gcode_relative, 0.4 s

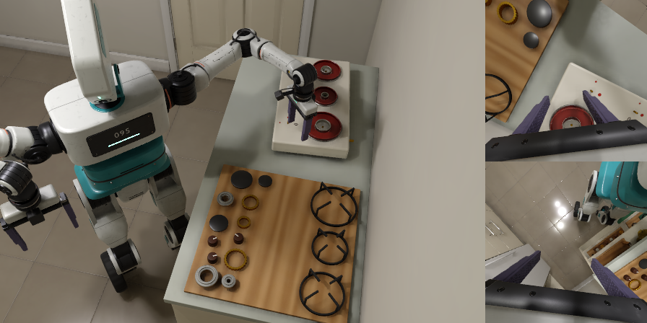R 330 -292 283, 0 0 -100, 0 100 0, 128. L 243 587 124, 0 1 -100, -100 6 0, 84. Base. Camera 1138 -163 1452, -52 30 -80, 50 87 0

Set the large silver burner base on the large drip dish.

T2 G91 G1 X47.2 Y-83.6 Z0.5 A0.2 B0.1 C-13.3 S83.6
